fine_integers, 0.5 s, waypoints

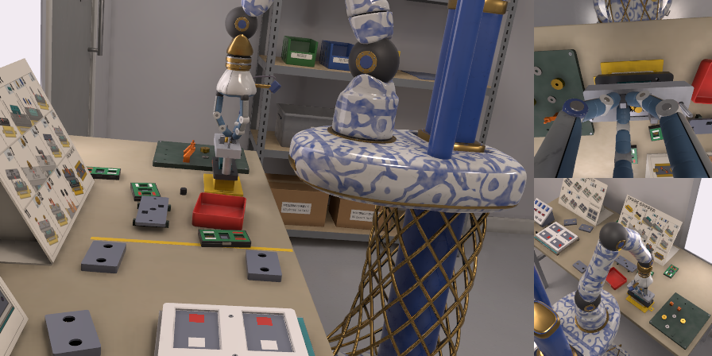R 343 -98 119, -3 0 -100, 61 79 -1, 7, tips 0 -12 146, 11 6 147, -9 5 147. Base. Camera 570 1261 426, -22 -93 -29, -97 20 12
34300,-9787,11906,-10029,-29479,97,708,0,-1233,14647,1083,585,14679,-851,523,14679,0,0,0

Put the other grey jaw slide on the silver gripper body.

34408,-9802,11687,-9926,-29214,197,0,100,-630,14344,485,-15,14278,-643,316,14477,1,1,0
